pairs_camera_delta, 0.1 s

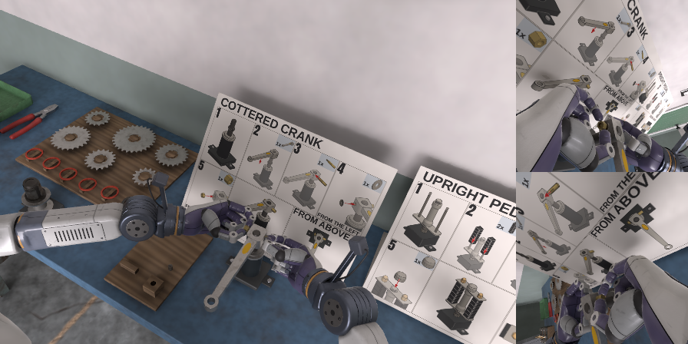R 11 134 799, -88 -39 27, 29 1 96, 0, tips 19 35 107, 20 55 108, 6 45 62, -10 43 56, -22 42 51. L -16 121 808, 85 44 -29, -48 41 -78, 7, tips 18 -31 107, 18 -62 108, 7 -44 63, -10 -42 56, -22 -42 51. Base. Camera 775, 10 -71 -70

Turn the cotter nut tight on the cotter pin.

R: position x=+0 y=+0 z=-1 thumb thumb_x=+2 thumb_y=+6 thumb_z=-2 index index_x=+0 index_y=-7 index_z=-4 middle middle_x=+0 middle_y=+0 middle_z=+1 ring ring_x=+0 ring_y=-1 ring_z=+0 little little_x=+1 little_y=+0 little_z=+0 | L: position x=+0 y=+1 z=-1 rotation rx=-7.4 ry=-3.8 rz=+2.1 grip=-1 thumb thumb_x=+0 thumb_y=+0 thumb_z=-1 index index_x=-1 index_y=-1 index_z=+0 middle middle_x=+0 middle_y=+1 middle_z=+5 ring ring_x=+0 ring_y=+0 ring_z=+5 little little_x=+0 little_y=+1 little_z=+3 | base forward=+0 left=+0 turn_left=+0.0
